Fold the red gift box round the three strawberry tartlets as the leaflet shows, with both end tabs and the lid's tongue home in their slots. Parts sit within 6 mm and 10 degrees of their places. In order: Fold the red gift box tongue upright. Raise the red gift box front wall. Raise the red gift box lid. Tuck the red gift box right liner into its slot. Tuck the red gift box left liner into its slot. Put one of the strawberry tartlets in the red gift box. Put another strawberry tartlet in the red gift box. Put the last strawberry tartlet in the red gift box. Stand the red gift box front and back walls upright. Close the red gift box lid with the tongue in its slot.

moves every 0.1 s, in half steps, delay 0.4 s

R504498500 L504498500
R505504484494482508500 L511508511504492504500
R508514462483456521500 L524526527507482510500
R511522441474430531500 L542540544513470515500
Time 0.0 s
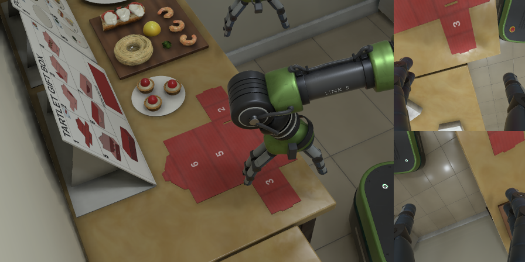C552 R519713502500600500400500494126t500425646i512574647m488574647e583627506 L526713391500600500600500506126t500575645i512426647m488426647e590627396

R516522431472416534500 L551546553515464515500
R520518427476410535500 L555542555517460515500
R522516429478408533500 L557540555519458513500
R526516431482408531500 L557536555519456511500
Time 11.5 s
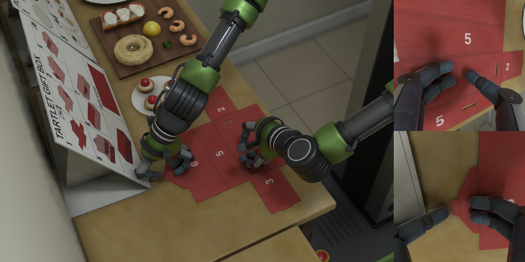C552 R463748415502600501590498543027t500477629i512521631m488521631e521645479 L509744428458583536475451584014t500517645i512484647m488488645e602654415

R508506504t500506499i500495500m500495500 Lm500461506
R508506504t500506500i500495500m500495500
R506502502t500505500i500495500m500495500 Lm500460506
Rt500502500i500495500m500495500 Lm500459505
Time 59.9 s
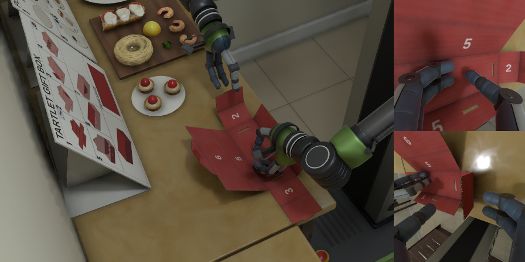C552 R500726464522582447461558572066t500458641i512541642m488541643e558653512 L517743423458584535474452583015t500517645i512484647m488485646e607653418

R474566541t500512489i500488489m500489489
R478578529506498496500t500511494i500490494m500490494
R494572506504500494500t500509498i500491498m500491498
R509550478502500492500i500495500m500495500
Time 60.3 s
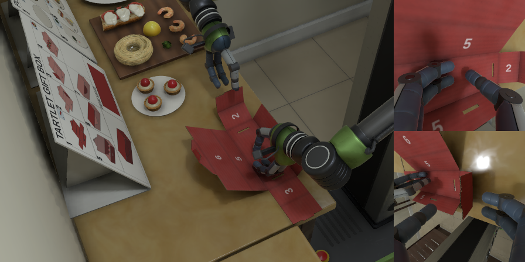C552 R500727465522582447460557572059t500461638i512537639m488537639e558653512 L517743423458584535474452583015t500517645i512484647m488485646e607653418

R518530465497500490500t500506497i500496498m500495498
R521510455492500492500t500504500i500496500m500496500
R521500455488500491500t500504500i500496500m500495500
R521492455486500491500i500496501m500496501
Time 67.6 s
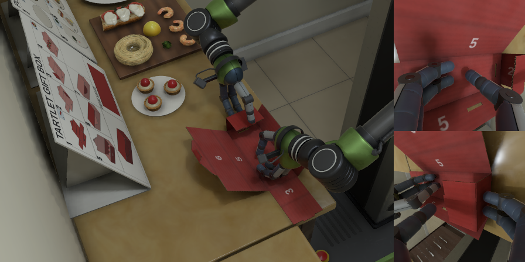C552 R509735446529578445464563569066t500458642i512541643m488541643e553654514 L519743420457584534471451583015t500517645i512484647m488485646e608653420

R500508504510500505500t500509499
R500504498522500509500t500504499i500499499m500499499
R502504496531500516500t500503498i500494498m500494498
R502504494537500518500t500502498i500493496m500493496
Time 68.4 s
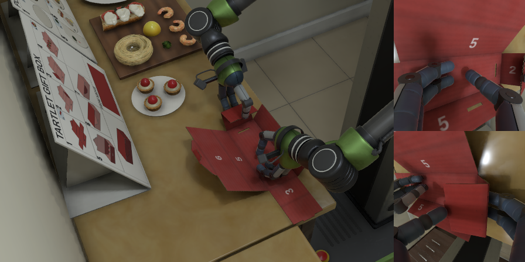C552 R508738449524585454461552576048t500476629i512540642m488540642e555654515 L519743420457584534471451583015t500517645i512484647m488485646e608653420

R500508498531500518500t500505498i500496498m500495498
R500508498529500516500t500505498i500496498m500495498
R500510498527500516500t500506498i500495498
R500514496523500513500i500495498m500495498
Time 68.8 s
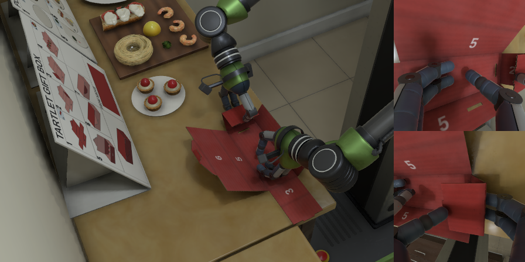C552 R508740449514596474456529585042t500477628i512536640m488536639e558653519 L519743420457583534471451582015t500517645i512484647m488485646e608653420

R500518496518500509500t500507497i500495498m500494497
R500520496512500507500i500494498m500494497
R500518496t500507496i500494497m500494497
Rt500507497i500494497m500494497
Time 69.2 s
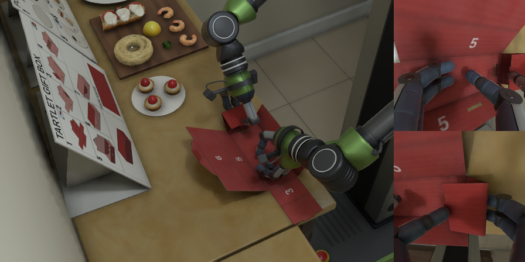C552 R508742449505600491454510588038t500479628i512534638m488534638e557653520 L519743420457583534471451582015t500517645i512484647m488485646e608653420

Rt500506497i500495497m500494497
Rt500506497i500495497
Rt500507497i500495497m500494497
Rt500508496i500494497m500494497
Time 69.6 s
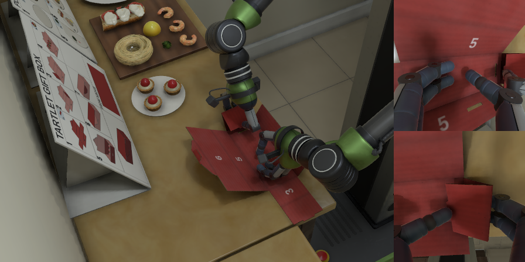C552 R508745449500600500454500589031t500483626i512531636m488531635e555653520 L519743420457583534471451583015t500517645i512484647m488485646e608653420

Rt500508495i500494497m500494497
Rt500509494i500493496m500493496
Rt500510493
R500496502t500511493m500492497
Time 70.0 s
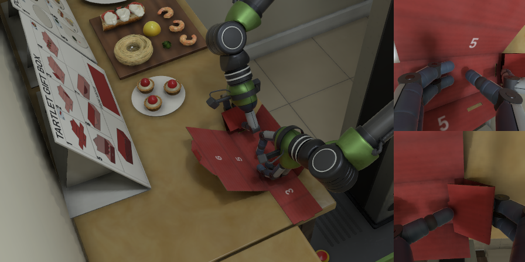C552 R508746449500600500454500589028t500484626i512529634m488529634e555653520 L519743420457584534471451583015t500517645i512484647m488485646e608653420

R498494506t500513493i500491497m500491497
R498494506t500511494i500493498m500492498
Rt500510494i500494498m500493498 Lm500457504
Rt500509494i500496499m500495499
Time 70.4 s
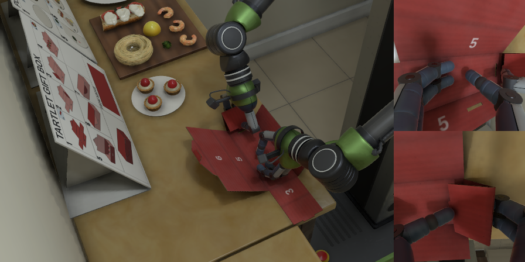C552 R508746449500600500454500589026t500485626i512528632m488529632e555653520 L519743420457584534471451583015t500517645i512484647m488485646e608653420

Rt500508494m500496499
R500496500t500508495
R500496502t500507495
R500496500i500497498
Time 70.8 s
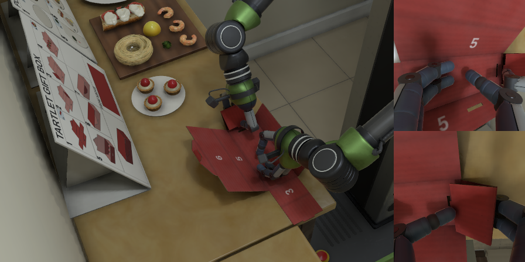C552 R507746450500600500454500589024t500487627i512528632m488527632e555653520 L519743420457584534471451582015t500517645i512484647m488486645e608653420

R502496496
R504496494m500496499
R504496492
Rt500507496i500496499
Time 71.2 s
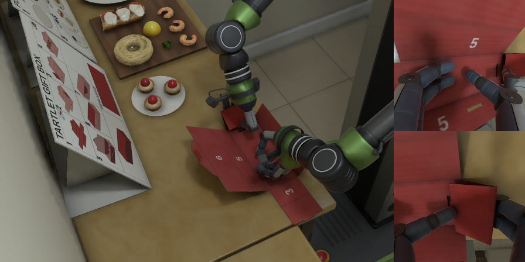C552 R507746450500600500454500589024t500486627i512528633m488528632e555653520 L519743420457584534471451582015t500517645i512484647m488486645e608653420

hold
hold
hold
hold
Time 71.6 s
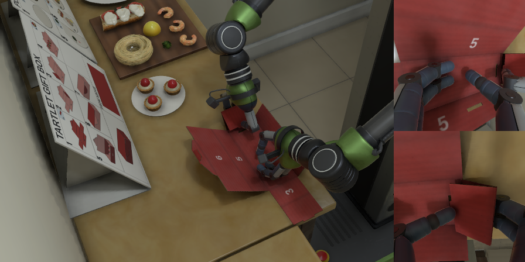C552 R508746449500600500454500589025t500486627i512529632m488529633e555653520 L519743420457584534471451582015t500517645i512484647m488485646e608653420

R500494498
R500492500
hold
R502492500
hold
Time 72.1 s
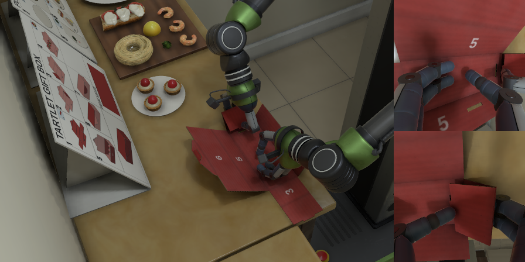C552 R508746449500600500454500589026t500486627i512529633m488529633e555653520 L519743420457584534471451583015t500517645i512484647m488485646e608653420

hold
hold
R500484500488500493500t500505497i500497499m500497499
R500472500473500484500t500501499i500499500m500499500
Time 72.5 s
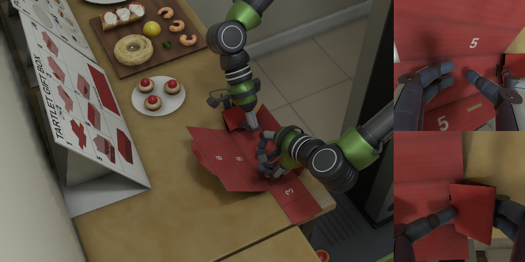C552 R508745449500600500454500589026t500486628i512529633m488529633e555653520 L519743420457584534471451582015t500517645i512484647m488485645e608653420

R498464504455500475500t500499500i500501501m500501501
R496462506442500469500t500498499i500502503m500502503
R495464510434500466500t500499499i500502505m500502505 Lm500456504
R491464512434502468500t500498498i500501505m500501505
R487460519451502477500t500483504i500510511m500510511
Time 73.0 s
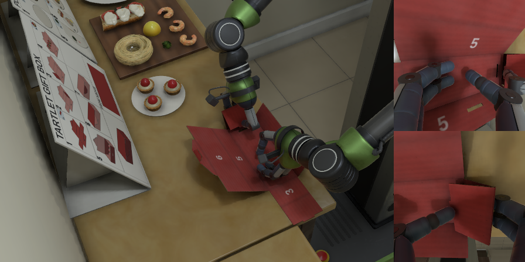C552 R508744449503600494454507588027t500485628i512530633m488530633e556653520 L519743420457584534471451582015t500517645i512484647m488486645e609653420

R484458527471500486500t500475512i500512509m500512509
R482462535488500493500t500477512i500512506m500513506
R480468539t500490507i500504500m500504500
R478474543500500498500t500501502i500497499m500498499
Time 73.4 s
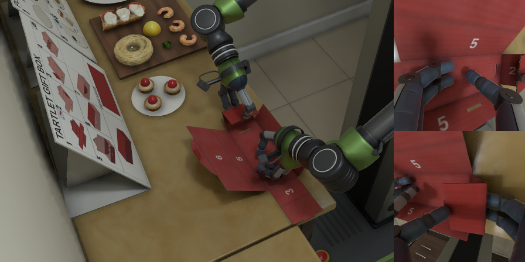C552 R508738449521589460459546579043t500478630i512538640m488538640e557653516 L519743420457584534471451583015t500517645i512484647m488485646e608653420

R480478543i500494499m500494499
R484486533i500493497m500494498
Ri500494496m500493496 Lm500458504
Ri500496496m500495496
